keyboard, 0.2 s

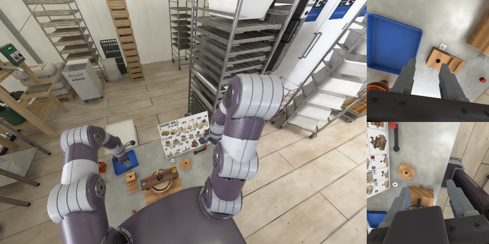R 158 599 366, 0 100 0, 68 0 -73, 68. L -375 782 364, 1 100 -1, 60 -1 -80, 44. Base. Camera 941, 0 73 68, 100 0 0

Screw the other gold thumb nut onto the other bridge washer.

L> a52 f23 s19
